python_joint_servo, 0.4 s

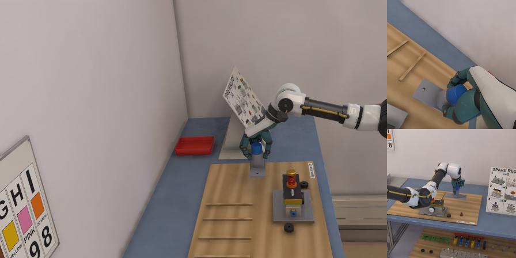R joints 44 33 59 29 -67 -7, 599 -532 124, 0 0 -100, 98 -19 0, 34, tips 15 24 124, 23 73 125, 6 74 125, -10 41 57, -21 41 52. Torso joints 355. Base. Camera 737 746 776, 4 -92 -39, -99 0 -12
arm.servo_j([0.760, 0.580, 1.023, 0.503, -1.167, -0.117])
arm.gripper.move(0.034)
arm.move_thumb(0.015, 0.024, 0.124)
arm.move_index(0.023, 0.073, 0.125)
arm.move_middle(0.006, 0.074, 0.125)
arm.move_ring(-0.010, 0.041, 0.057)
arm.move_little(-0.021, 0.041, 0.052)
torso.move(0.355)
base.move(0.000, 0.000, 0.000)

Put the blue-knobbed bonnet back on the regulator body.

arm.servo_j([0.643, 0.618, 1.459, 0.507, -1.443, 0.098])
arm.gripper.move(0.019)
arm.move_thumb(0.017, 0.047, 0.117)
arm.move_index(0.023, 0.060, 0.123)
arm.move_middle(0.006, 0.062, 0.121)
arm.move_ring(-0.011, 0.043, 0.056)
arm.move_little(-0.021, 0.041, 0.051)
